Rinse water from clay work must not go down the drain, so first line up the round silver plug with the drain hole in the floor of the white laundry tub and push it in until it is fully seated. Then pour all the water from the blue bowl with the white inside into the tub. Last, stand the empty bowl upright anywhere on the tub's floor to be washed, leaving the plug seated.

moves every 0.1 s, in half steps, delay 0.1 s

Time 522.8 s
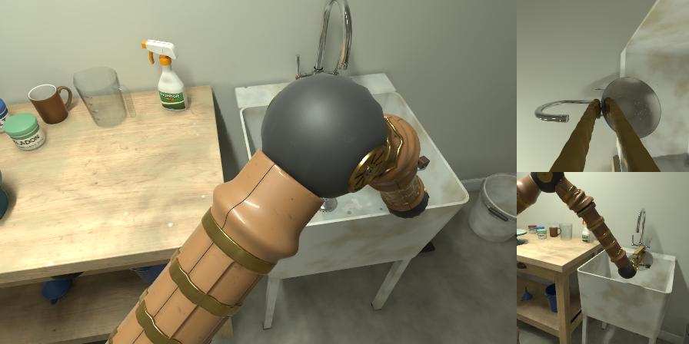C548 R575666459487499599516599503010

hold
hold
hold
hold
hold
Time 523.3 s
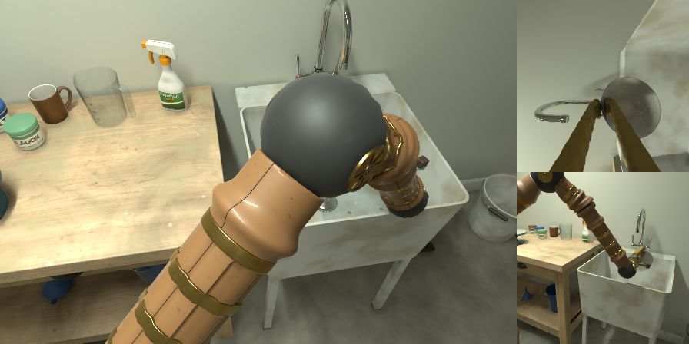C548 R575666459487499599516599503010

hold
R496500502498498496500
R494506506496496492500
R489514514490494488500
R485524519483490483500
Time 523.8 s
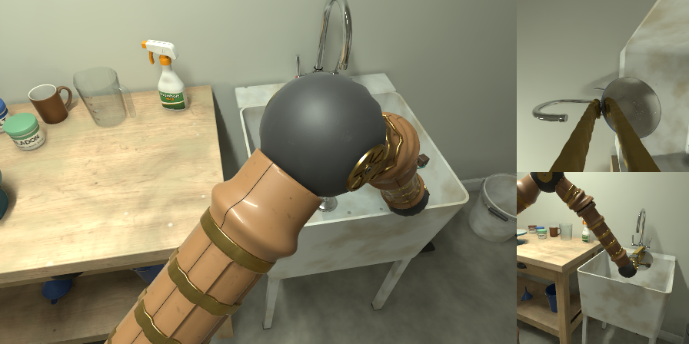C548 R574667460485503599519598500010

R483528523479488477500
R483530525477486475500
R481530527477486475500
R479532525477486475500
R481534523477486473500
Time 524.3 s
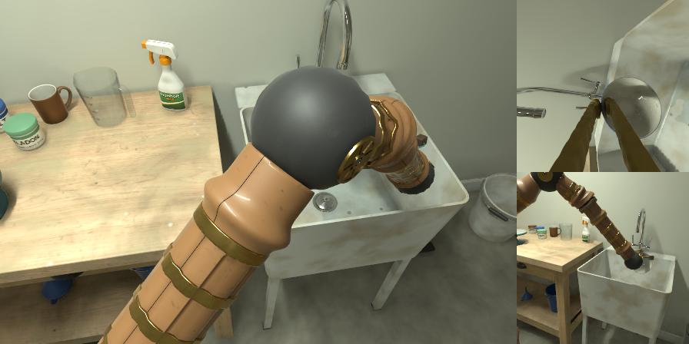C548 R569676467476526594540590485010

R483536523479486473500
R487540519479486473500
R487544517481488471500
R489546514483488471500
R488548512483486471500
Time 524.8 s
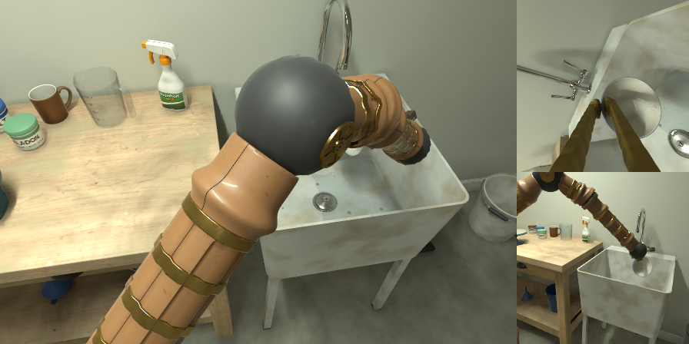C548 R565687473474550583564573476010

R490552508481486471500
R494552508483486469500
R498554504485486469500
R498556504485486469500
R500558502485486467500
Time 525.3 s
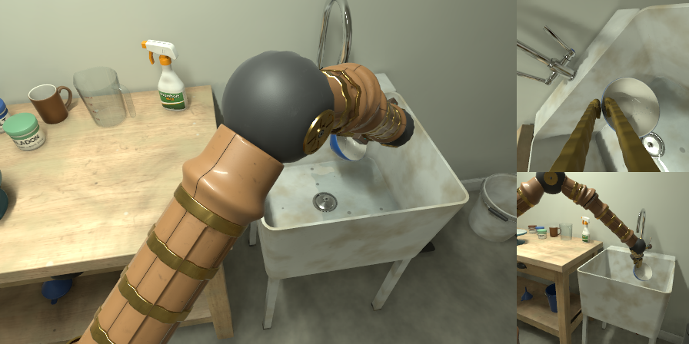C548 R563702475480568571584549477010

R504560500487488466500
R508562498489488466500
R510564498489486466500
R516564495489486466500
R518566495491486464500
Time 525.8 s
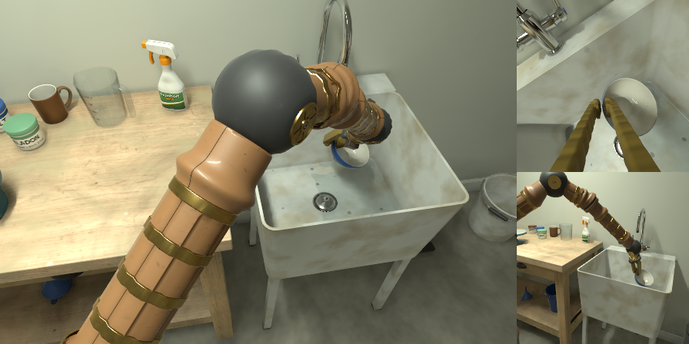C548 R565720475493579560597519485010

R522568493491486464500
R524570491491488464500
R526568489493488466500
R524564491493488468500
R520558493493490472500
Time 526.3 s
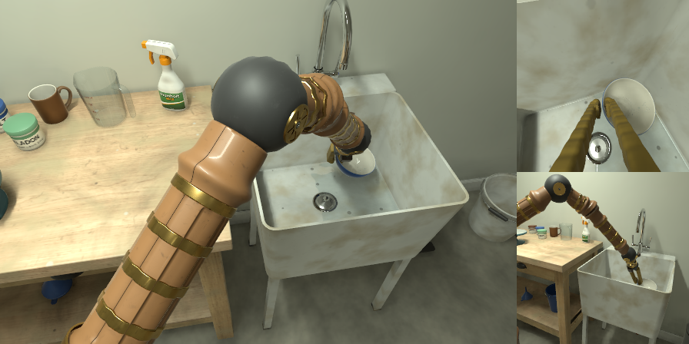C548 R571738473511583554599488498010

R514552495495492478500
R510552496497496486500
R506554498
R502540500
R502522500500500498500
